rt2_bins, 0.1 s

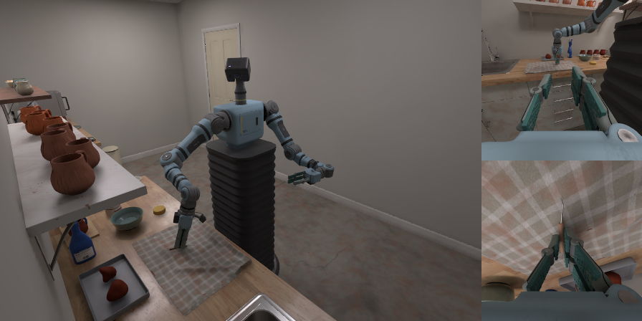R 262 -590 942, -7 -31 -95, 87 -48 10, 8. L 390 17 1061, -26 -96 0, -96 26 0, 36. Camera 1102 -954 1678, -70 60 -39, 67 74 -4

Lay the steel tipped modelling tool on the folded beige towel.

0 128 128 126 128 128 128 254 128 128 128 128 128 128 179
